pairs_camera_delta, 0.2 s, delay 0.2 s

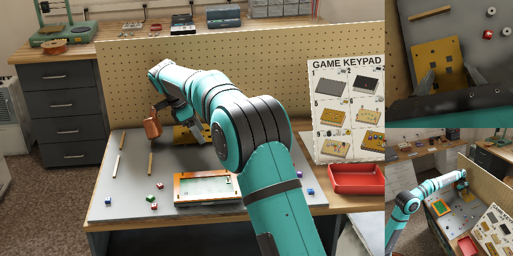R 26 17 1284, 48 76 44, 4 48 -87, 73. Base. Camera 1412, -6 -87 -49

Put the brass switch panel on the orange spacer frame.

position x=-1 y=-4 z=-2 grip=-10 | base forward=+0 left=+0 turn_left=+0.0
